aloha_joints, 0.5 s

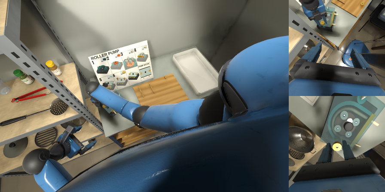R joints -29 27 62 0 -89 -114, 531 32 96, 0 0 -100, -61 -79 0, 36. L joints 14 -23 141 34 -102 107, 335 155 255, 32 -48 -82, -92 -36 -15, 94. Torso joints 845. Camera 87 -31 912, 41 -22 -88, -48 -88 0
[0.243, -0.402, 2.466, 0.585, -1.788, 1.860, 1.00, -0.503, 0.473, 1.076, -0.002, -1.550, -1.985, 0.39, 0.845]

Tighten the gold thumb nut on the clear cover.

[0.244, -0.402, 2.466, 0.585, -1.788, 1.860, 1.00, -0.501, 0.467, 1.087, 0.001, -1.549, -2.876, 0.21, 0.845]
